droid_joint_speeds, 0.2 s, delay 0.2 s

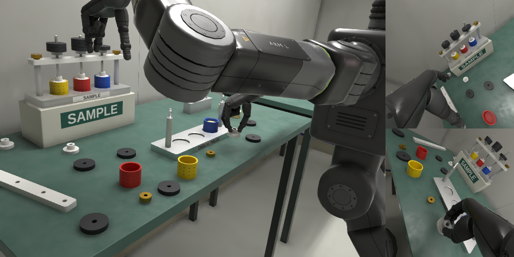R joints 82 35 -95 132 43 -71 67, 349 -17 926, 1 0 -100, 80 60 0, 14, tips 16 30 125, 24 59 126, 6 57 126, -10 40 57, -21 40 52. L joints 105 72 -72 102 82 -86 28, 471 389 1171, 0 0 -100, -100 0 0, 96, tips 15 12 123, 23 -106 124, 6 -106 125, -10 -40 66, -22 -39 60. Torso joints 309. Base. Camera -121 855 1272, 55 -76 -35, -78 -61 9

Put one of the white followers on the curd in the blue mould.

[0.12, 0.14, 0.13, -0.46, 0.41, 0.27, -0.59, 1.00, 0.000, 0.000, 0.000, 0.000, 0.000, 0.000, 0.000, 0.000, 0.000, 0.000, 0.000, 0.000, 0.000, 0.000, 0.000, 0.00, 0.00, 0.00, 0.00, 0.00, 0.00, 0.00, 0.00, 0.000, 0.000, 0.000, 0.000, 0.000, 0.000, 0.000, 0.000, 0.000, 0.000, 0.000, 0.000, 0.000, 0.000, 0.000, 0.000, 0.000, 0.000, 0.00]
